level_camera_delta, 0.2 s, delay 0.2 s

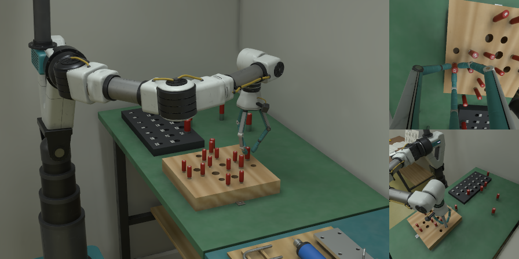R 170 876 1839, -1 100 -1, -100 -1 2, 20, tips 0 -15 198, 15 9 199, -14 9 199. Base. Camera 1819, 0 40 92, 100 0 0

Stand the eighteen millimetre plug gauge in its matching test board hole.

R482465519500500500504t500496501i501500500m498501500 B500500500
